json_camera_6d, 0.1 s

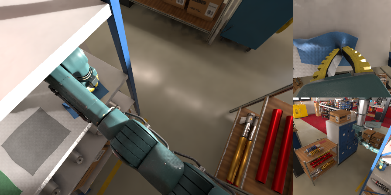R -251 -51 588, -14 28 95, 48 -82 32, 0. Base. Camera 1492, 0 -36 -93
{"arm": {"position": [-0.251, -0.051, 0.588], "rotation": [-0.869, -0.495, 0.022, 0.476, -0.821, 0.316], "gripper": 0.000}, "base": [0.000, 0.000, 0.000]}

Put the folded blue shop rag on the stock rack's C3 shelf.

{"arm": {"position": [-0.247, -0.044, 0.577], "rotation": [-0.841, -0.540, 0.026, 0.521, -0.798, 0.303], "gripper": 0.000}, "base": [0.000, 0.000, 0.000]}
